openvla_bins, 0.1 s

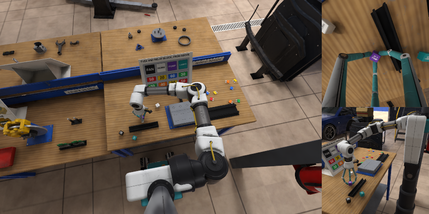R -149 83 1170, -1 41 91, -71 63 -29, 26, tips 0 -19 198, 18 8 198, -18 9 198. Base. Camera 1135, 0 -41 -91

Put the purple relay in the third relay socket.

128 126 123 128 128 128 16 128 128 128 128 128 128 128 128 128 128 128 128
